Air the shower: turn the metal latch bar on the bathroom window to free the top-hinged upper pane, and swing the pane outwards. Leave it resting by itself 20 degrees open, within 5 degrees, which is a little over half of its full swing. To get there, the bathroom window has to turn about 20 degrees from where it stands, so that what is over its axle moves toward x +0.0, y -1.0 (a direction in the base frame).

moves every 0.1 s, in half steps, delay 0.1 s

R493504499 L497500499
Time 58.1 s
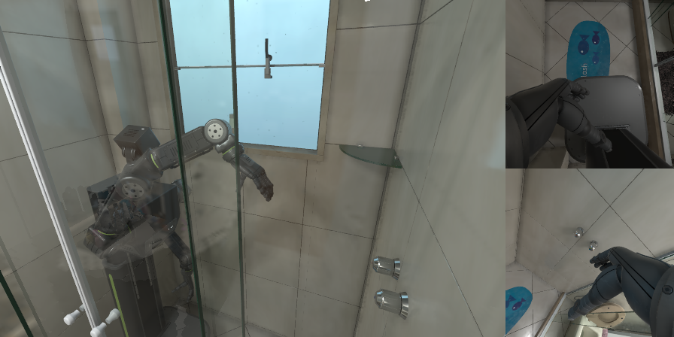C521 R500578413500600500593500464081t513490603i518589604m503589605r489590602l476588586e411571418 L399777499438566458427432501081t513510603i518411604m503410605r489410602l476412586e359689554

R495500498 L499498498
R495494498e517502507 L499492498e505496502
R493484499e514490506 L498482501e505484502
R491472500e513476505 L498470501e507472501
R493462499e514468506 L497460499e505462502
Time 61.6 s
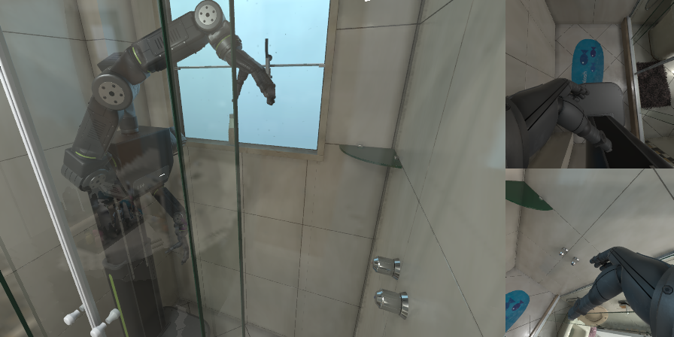C521 R500513413500600500593500464081t513490603i518589604m503589605r489590602l476588586e410505418 L400712499438566457427432501081t513510603i518411604m503410605r489410602l476412586e359623554

L518492500503500492500t500498501i500503501m500503500r500503500l500502501e516506514
L541484502506500486500t500495501m500502500r500506500l500504502e528508526
L569474504507502479500t500482504i500509503m500505501l500504502e547514541
L586466507508502476500t500498500i500505500m500504500l500501501e549516536
L603458510511502472500t500497500m500505500r500505500l500504502
L611450512512500470500t500499498i500503499m500506499r500505500l500506503
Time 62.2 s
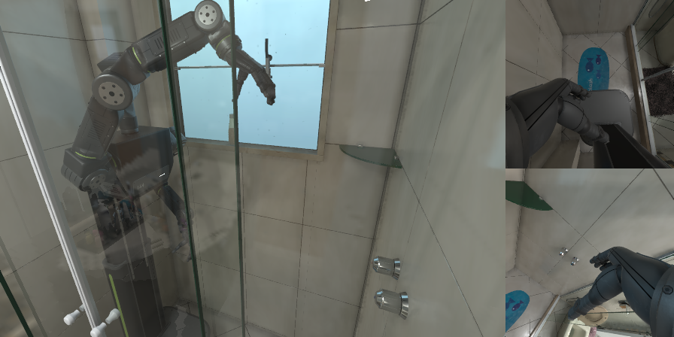C521 R500513413500600500593500464081t513490603i518589604m503589605r489590602l476588586e410505418 L412708500446575461419441499072t513502606i518419606m503416606r490416602l476416588e365625559

L613444516514498469500t500492500i500504500m500510500r500505500l501508503
L613438518515498468500i500507500m500507500r500507500l501508503
L610436520515496466500t500494499i500505500m500505500r500505500l500503501
L608434520515496466500t500493499i500506500m500505500r500507500l500506501
L606432521515496466500t500493499i500505500m500505500r500505500l500505500
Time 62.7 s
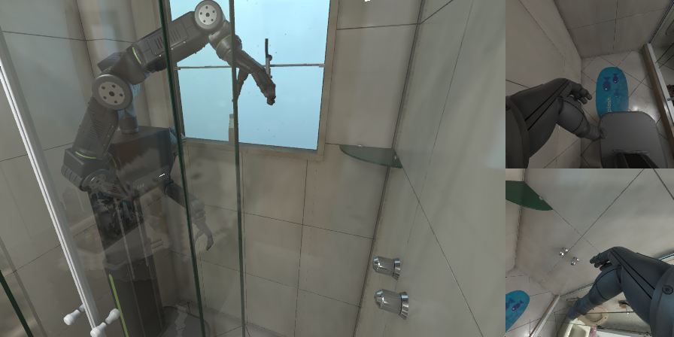C521 R500513413500600500593500464081t513490603i518589604m503589605r489590602l476588586e410505418 L437696504466589470408462492056t513494605i518426605m504425605r490425602l477425592e370629559

L605428522516494465500t500497500i500507500m500507500r500507500l500505500
L603426523516494465500t500496500i500510500l500504500
L600424522516494465500t500494500i500507500m500507500r500507500l500504500
L598420523516494465500t500491500i500505500l500504500e558526496
L597418521516492465500t500495500i500506500m500507500r500507500l500506500e562524494
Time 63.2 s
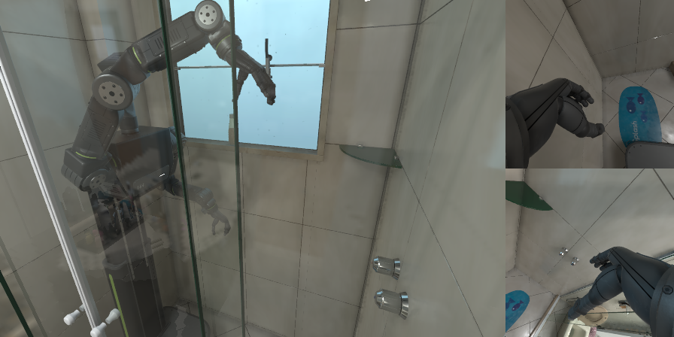C521 R500513413500600500593500464081t513490603i518589604m503589605r489590602l476588586e410505418 L461680510490597480402487485037t513485605i518437605m504435605r490434602l477433592e379634557

L595416520516492465500t500495500m500507500r500507500l500510500e565524492
L592414519515492463500t500494500i500507500m500507500r500507500l500506500e566524490
L589412518517492463500t500491500i500506500m500507500r500507500l500505500e570524488
L587408518518492464500t500496500i500506500l500505500e573522486
L584406517518492464500t500496500i500506500m500505500r500505500l500505500e578518486
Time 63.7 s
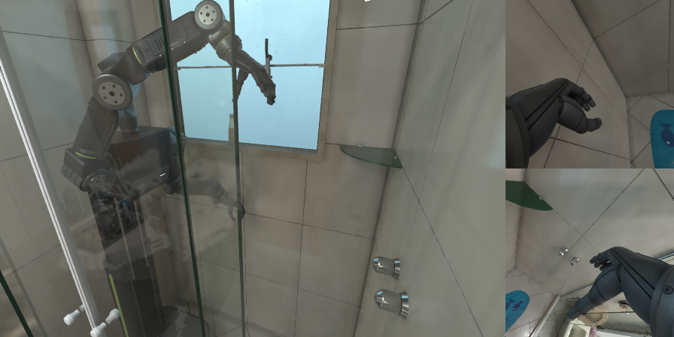C521 R500513413500600500593500464081t513490603i518589604m503589605r489590602l476588586e410505418 L483662516516598492403514480017t513475605i518446606m504445605r490445602l477443592e391638555

L582402513516492465500t499495500i500506500m500505500r500505500l500506500e574520468
L578398513516492465500i500506500m500505500r500505500l500506500e563524442
L573394513516490465500t500495500i500506500m500505500r500505500l500506500e566522439
L568392511517490467500t500495500i500506500m500505500r500505500l500506500e575514454
L565390510517488467500t500495500i500505500m500505500r500505500l500505500e583508459
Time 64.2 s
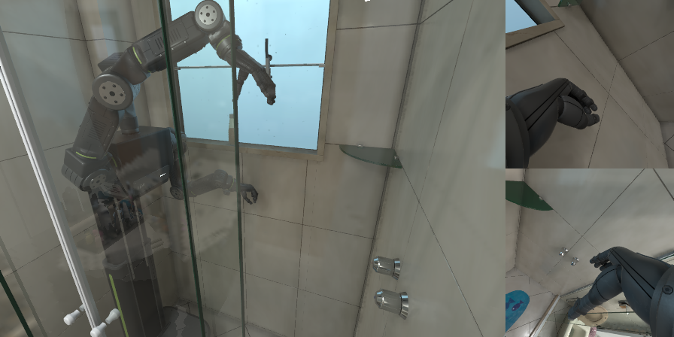C521 R500513413500600500593500464081t513490603i518589604m503589605r489590602l476588586e410505418 L501640520540592506411540477003t513469605i518454606m504452605r490452602l477452592e405643546

L561386510518488469500t500495500m500505500r500505500e585504456
L554384511516488470500t501489496i499508497m500503498e584500452
L548380512516488470500t503476488i499514494m500506496
L543378510516486470500t505467480i498519490m501509495
L537374511515484472500t507465477i499522488m501510495
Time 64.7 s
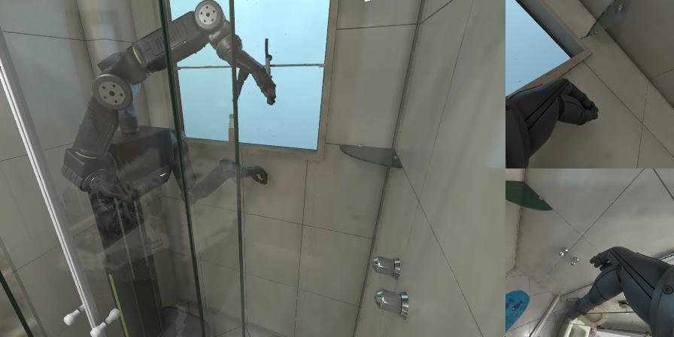C521 R500513413500600500593500464081t513490603i518589604m503589605r489590602l476588586e410505418 L515615523558579521424561477000t511462603i515457606m503458604r490458602l476456592e422642537

L530374512514484473500t507467478e589476450
L524372513514482475500e587472446
L520372513513482476500e586466449
L513370514514480478500t507471480e584458441
L509368513512480479500i498518490e582452440
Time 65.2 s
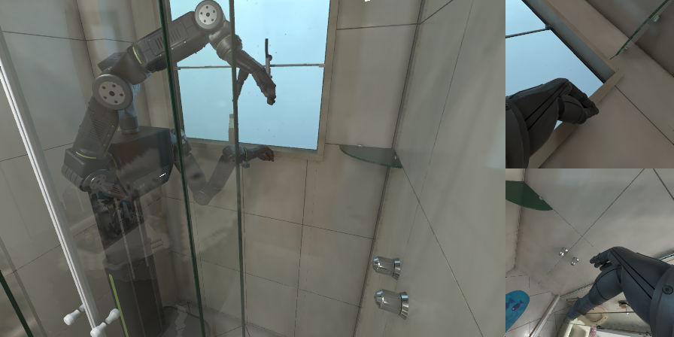C521 R500513413500600500593500464081t513490603i518589604m503589605r489590602l476588586e410505418 L522587526567565537440576475000t511457602i518460604m503457605r490458602l476456592e441636526

L503368514510480479500e576446427
L498368514508480480500e575438434
L494368514509480482500e569432428
L490368516508480485500e569424441
L486368516508480485500e565416441
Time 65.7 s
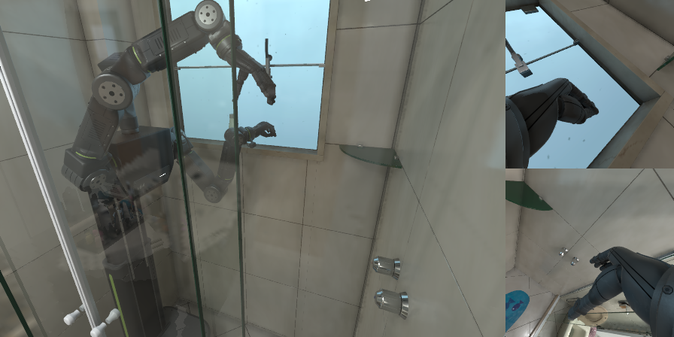C521 R500513413500600500593500464081t513490603i518589604m503589605r489590602l476588586e410505419 L523559530568553551455585473000t511457602i517460604m503457605r490458602l476456592e457623511

L482368518506480486500e559410449
L479368517505480488500
L477368516505480488500
L473368518506482490500
L471370519506482490500e541396475
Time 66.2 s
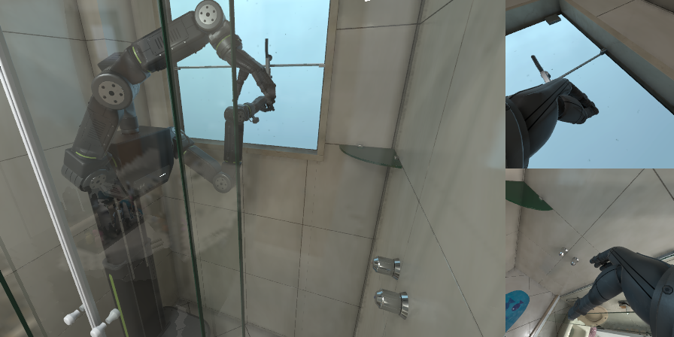C521 R500513413500600500593500464081t513490603i518589604m503589605r489590602l476588586e410504418 L520530535564545563466589471000t511457602i517460604m503457605r490458602l476456592e470601502

L468370520505482491500e534396479
L465370519505484491500e530396488
L461370519505484493500e528394502
L457374521505484493500
L454376525506484495500
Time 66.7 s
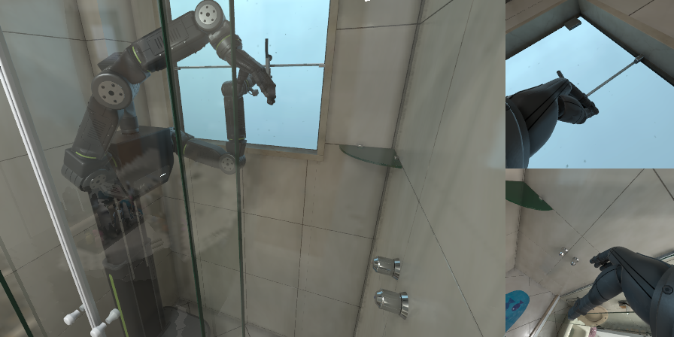C521 R500513413500600500593500464081t513490603i518589604m503589605r489590602l476588586e410505419 L514502540557539572475592470000t511457602i517460604m503457605r490458602l476456592e476577499

L451378526506486495500
L448386526505488496500
L449398523505488496500
L453418518505490496500
L462438514505492496500
